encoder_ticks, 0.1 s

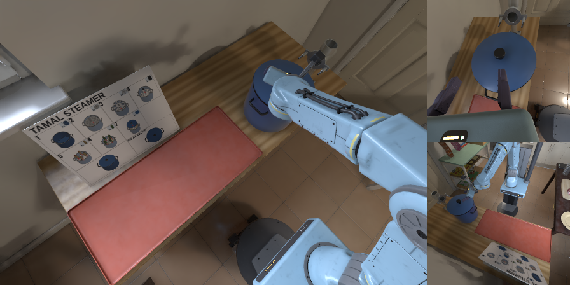R joints -7 26 -25 105 -83 42 -79, 585 -250 1162, 30 -79 -54, -93 -36 0, 72. Torso joints 579. Base. Camera 457 237 1655, 23 -30 -93, -65 -76 8
1972,2347,1764,3245,1108,2527,1154,72,579,0,0,2048

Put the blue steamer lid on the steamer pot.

1957,2321,1784,3238,1157,2577,1082,72,579,0,0,2048
